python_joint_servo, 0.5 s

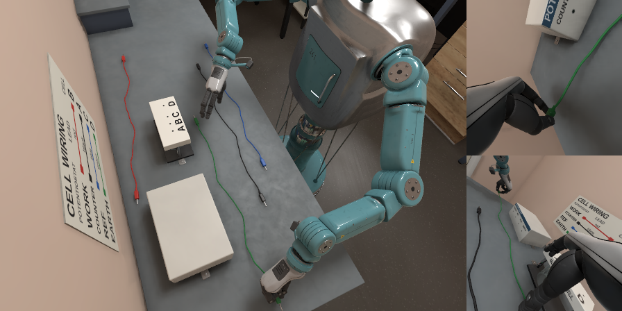R joints 84 36 -90 109 -140 39 -132, 526 -12 1004, 24 24 -94, 66 67 34, 96, tips 15 -12 123, 21 106 124, 4 106 125. L joints 42 55 -24 73 31 -58 -4, 567 596 932, -1 50 -87, -100 -1 0, 0, tips 14 -37 124, 16 -58 125, 6 -45 66. Torso joints 330. Base. Camera 725 553 1711, -24 -44 -87, -92 38 6
right.servo_j([1.464, 0.636, -1.569, 1.906, -2.449, 0.689, -2.309])
right.gripper.move(0.096)
right.move_thumb(0.015, -0.012, 0.123)
right.move_index(0.021, 0.106, 0.124)
right.move_middle(0.004, 0.106, 0.125)
left.servo_j([0.728, 0.959, -0.426, 1.265, 0.533, -1.015, -0.067])
left.gripper.move(0.000)
left.move_thumb(0.014, -0.037, 0.124)
left.move_index(0.016, -0.058, 0.125)
left.move_middle(0.006, -0.045, 0.066)
torso.move(0.330)
base.move(0.000, 0.000, 0.000)

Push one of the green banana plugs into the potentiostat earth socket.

left.servo_j([0.743, 0.954, -0.430, 1.531, 0.471, -1.259, 0.074])
left.move_thumb(0.019, -0.068, 0.108)
left.move_index(0.022, -0.029, 0.109)
left.move_middle(0.006, -0.045, 0.062)
